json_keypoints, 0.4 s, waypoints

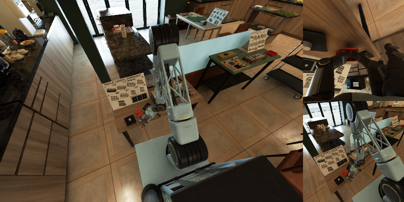R 487 116 52, 24 53 -81, -85 52 9, 0, tips 0 -20 175, 30 97 175, 0 1 176, -30 94 176. Base. Camera 11 182 937, 57 -18 -80, -30 -96 0
{"arm": {"points": [458.7, 52.4, 149.1, 495.7, 111.2, 50.6, 478.7, 121.5, 52.5], "thumb": [0.0, -20.2, 174.9], "index": [30.3, 97.4, 175.2], "middle": [0.0, 1.0, 175.9], "ring": [-30.3, 94.1, 176.1]}, "base": [0.0, 0.0, 0.000]}

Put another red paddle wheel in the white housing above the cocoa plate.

{"arm": {"points": [464.9, 42.4, 177.8, 507.7, 84.4, 73.4, 494.3, 99.1, 75.8], "thumb": [0.0, -6.2, 169.9], "index": [30.3, 94.4, 176.2], "middle": [0.0, -18.1, 165.9], "ring": [-30.3, 94.3, 175.7]}}
